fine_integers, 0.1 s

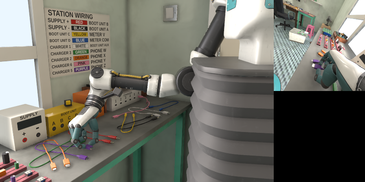R 468 -34 15, -16 25 -95, 53 84 13, 4, tips 18 32 106, 18 60 108, 6 44 67, -10 40 59, -21 40 54. Base. Camera 214 604 361, 14 -96 -23, -99 -14 0
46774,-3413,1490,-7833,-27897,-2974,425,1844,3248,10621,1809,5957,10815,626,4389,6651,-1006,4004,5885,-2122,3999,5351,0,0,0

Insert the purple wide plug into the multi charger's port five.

46731,-3451,2214,-7823,-27890,-2973,0,1829,3484,10473,1910,5442,10558,623,4386,6545,-1003,4154,5792,-2121,4098,5204,-5,-2,-1
